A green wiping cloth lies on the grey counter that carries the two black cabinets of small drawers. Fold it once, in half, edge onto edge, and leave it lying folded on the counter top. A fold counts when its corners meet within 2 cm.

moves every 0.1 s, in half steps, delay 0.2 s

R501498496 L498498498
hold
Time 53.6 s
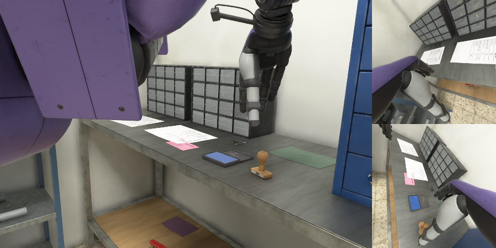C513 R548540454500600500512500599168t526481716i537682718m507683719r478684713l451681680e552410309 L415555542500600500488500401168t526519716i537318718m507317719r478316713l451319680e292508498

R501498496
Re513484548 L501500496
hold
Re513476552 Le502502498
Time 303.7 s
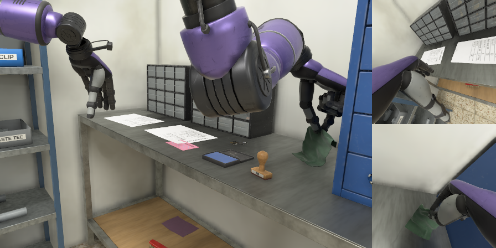C513 R617555487512599501599488509000t527571715i529595717m512579610r482575598l461573589e521513371 L414555542500600500488500401168t526519716i537318718m507317719r478316713l451319680e292456479

R508454501499500490500e512488528
R508464501499500490500
R508470499499500492500
R506480499501500494500
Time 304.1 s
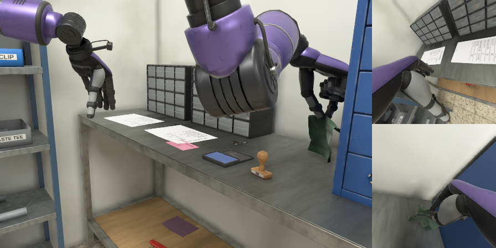C513 R619546487520598501598480509000t527571715i529595717m512579610r482575598l461573589e522512370 L414555542500600500488500401168t526519716i537318718m507317719r478316713l451319680e292456479

R506484499501500496500
R502492498
hold
hold
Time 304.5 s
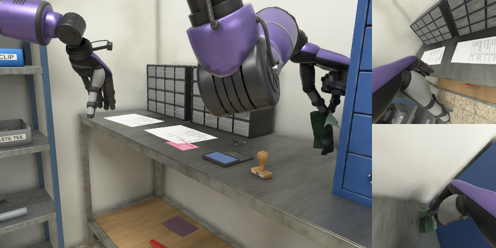C513 R621542487524597501597476509000t527571715i529595717m512579610r482575598l461573589e523512370 L414555542500600500488500401168t526519716i537318718m507317719r478316713l451319680e292456479

hold
hold
hold
hold
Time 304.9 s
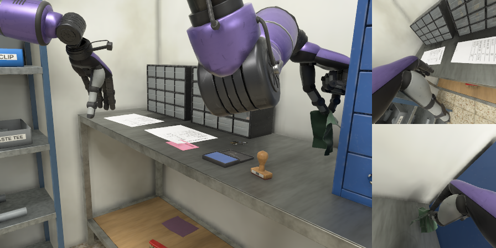C513 R621542487524597501597476509000t527571715i529595717m512579610r482575598l461573589e523511370 L414555542500600500488500401168t526519716i537318718m507317719r478316713l451319680e292456479

hold
R490506497502500498500
R480514495503500494500
R467522493503500492500
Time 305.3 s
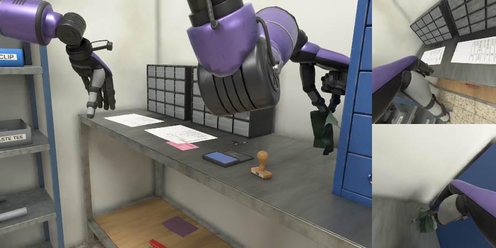C513 R621542487524597501597476509000t527571715i529595717m512579610r482575598l461573589e523511370 L414555542500600500488500401168t526519716i537318718m507317719r478316713l451319680e292456479

R457522492501500490500
R449518493501500490500
R445516492501500492500e473510504
R443516492501500494500
